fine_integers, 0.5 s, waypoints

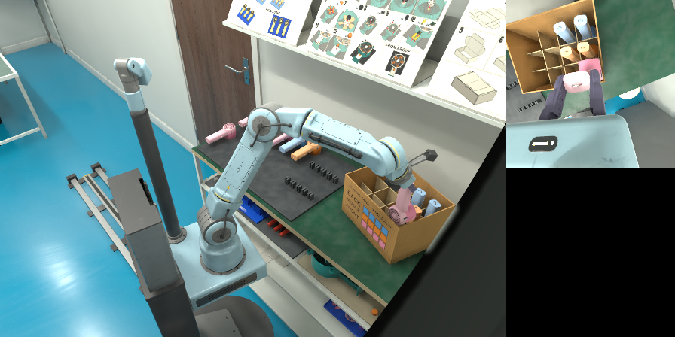R 553 -326 318, 61 -4 -79, -7 -100 -1, 35. Base. Camera -178 -881 1085, 32 71 -63, 89 -46 -7
55273,-32583,31814,29555,-1127,10059,3492,0,0,0

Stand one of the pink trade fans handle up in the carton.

55936,-32362,21293,29702,-1430,9244,109,0,1,2
